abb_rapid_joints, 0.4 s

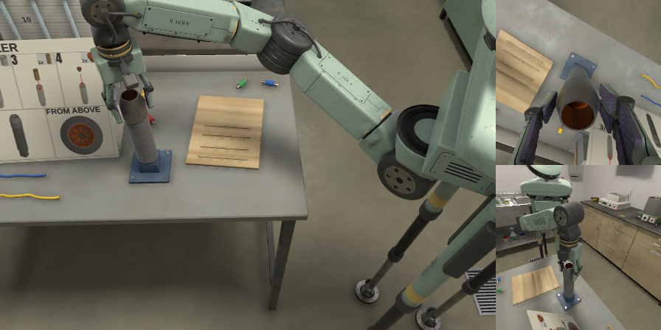R joints 18 110 -75 59 -79 113 -98, 810 138 223, 0 0 -100, 59 80 0, 62. Torso joints 593. Base. Camera 327 598 859, 24 -54 -81, -90 -43 1
MoveAbsJ [18.5,110.3,-75.2,59.1,-78.9,112.5,-97.9], vmax, fine, tool0;
g_MoveTo 61.8;
Set_torso [593.2];
Set_base [0.0,0.0,0.0];

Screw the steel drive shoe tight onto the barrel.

MoveAbsJ [18.2,109.3,-73.4,59.2,-80.7,113.6,-144.2], vmax, fine, tool0;
Set_base [0.0,-0.2,0.0];
